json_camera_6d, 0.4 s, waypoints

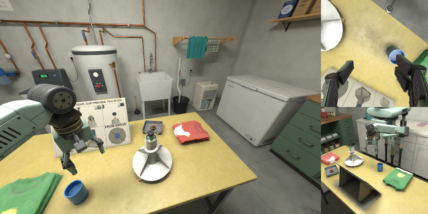R -267 189 395, 0 86 51, -68 38 -62, 84. Base. Camera 1366, 0 -86 -52
{"arm": {"position": [-0.267, 0.189, 0.395], "rotation": [0.729, 0.351, -0.588, -0.685, 0.377, -0.624], "gripper": 0.084}, "base": [0.000, 0.000, 0.000]}

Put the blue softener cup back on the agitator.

{"arm": {"position": [-0.344, 0.300, 0.409], "rotation": [0.914, 0.210, -0.348, -0.406, 0.471, -0.783], "gripper": 0.084}, "base": [0.000, 0.000, 0.000]}
